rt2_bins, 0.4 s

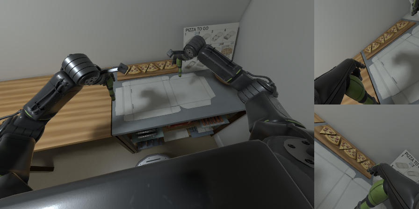R 604 -245 980, 0 -1 -100, 100 4 0, 96, tips 15 -12 123, 21 106 124, 4 106 125, -13 107 122, -28 104 102. L 463 119 1040, 0 0 -100, -100 0 0, 72, tips 15 12 123, 16 -105 124, 6 -44 74, -10 -40 66, -22 -39 60. Base. Head -12 58. Camera 92 -15 1431, 52 -11 -85, -20 -98 0

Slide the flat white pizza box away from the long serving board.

0 132 123 113 129 130 123 0 128 128 128 128 128 128 128 128 128 128 128 128 128 128 128 128 128 128 128 128 128 64 128 128 128 128 128 128 128 128 128 128 128 128 128 128 128 128 128 128 128 128
